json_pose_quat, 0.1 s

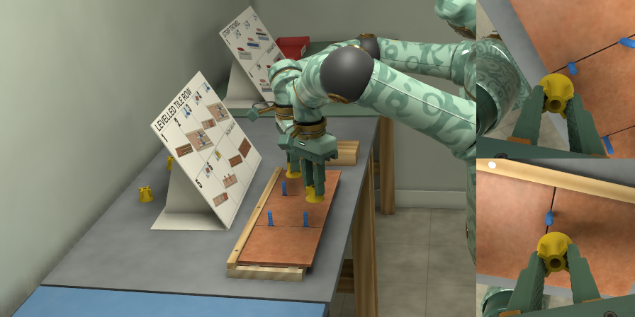R 553 -85 109, 0 0 -100, 42 -91 0, 24. L 473 83 130, 0 1 -100, 78 -63 -1, 24. Base. Camera 193 1489 799, 28 -88 -38, -96 -26 -10
{"right": {"position": [0.553, -0.085, 0.109], "rotation": [0.000, -0.976, -0.216, 0.000], "gripper": 0.024}, "left": {"position": [0.473, 0.083, 0.130], "rotation": [0.004, -0.903, -0.429, 0.001], "gripper": 0.024}, "base": [0.000, 0.000, 0.000]}

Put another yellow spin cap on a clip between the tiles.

{"right": {"position": [0.553, -0.084, 0.110], "gripper": 0.015}, "left": {"position": [0.481, 0.068, 0.121], "rotation": [0.001, -0.864, -0.503, 0.001], "gripper": 0.015}}
